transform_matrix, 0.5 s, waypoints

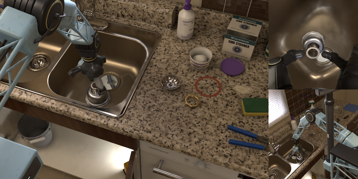R 41 749 839, 0 0 -100, -77 63 0, 50, tips 0 -38 159, 30 124 157, 0 36 161, -30 123 158. Camera 588 -57 2028, -25 56 -79, 93 36 -4
matrix: -0.634 -0.773 0.001 0.041 -0.773 0.634 -0.005 0.749 0.003 -0.004 -1.000 0.839; gripper: 0.050; thumb: 0.000 -0.038 0.159; index: 0.030 0.124 0.157; middle: 0.000 0.036 0.161; ring: -0.030 0.123 0.158

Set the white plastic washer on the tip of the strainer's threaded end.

matrix: -0.634 -0.773 0.000 0.044 -0.773 0.634 -0.005 0.753 0.003 -0.003 -1.000 0.900; gripper: 0.079; thumb: 0.000 -0.054 0.176; index: 0.030 0.124 0.158; middle: 0.000 0.051 0.178; ring: -0.030 0.126 0.156
